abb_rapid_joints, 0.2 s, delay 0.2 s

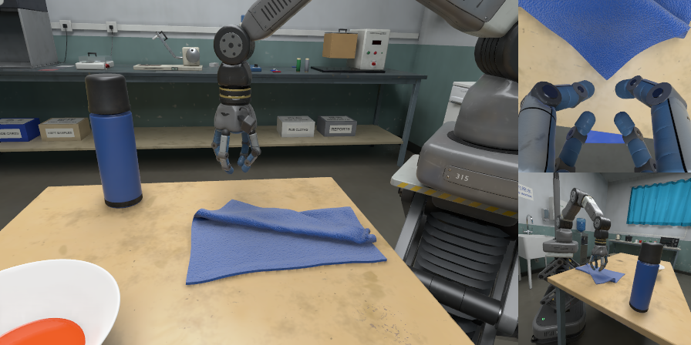R joints 61 53 77 -1 50 18, 246 -411 95, -1 0 -100, 19 -98 0, 30, tips 0 -22 124, 22 0 124, 0 22 123, -22 0 123. Torso joints 203. Camera 713 -5 337, -74 -55 -39, -60 80 2
MoveAbsJ [61.0,52.8,77.2,-0.5,49.8,18.4], vmax, fine, tool0;
g_MoveTo 30.5;
Set_thumb [0.0,-21.7,123.7];
Set_index [22.0,0.0,123.5];
Set_middle [0.0,22.2,123.1];
Set_ring [-21.8,0.0,123.4];
Set_torso [202.6];

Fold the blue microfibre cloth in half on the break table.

MoveAbsJ [61.1,53.4,76.0,-0.6,50.0,18.8], vmax, fine, tool0;
Set_thumb [0.0,-21.6,123.7];
Set_index [21.8,0.0,123.6];
Set_middle [0.0,22.6,123.6];
Set_ring [-22.5,0.0,122.7];
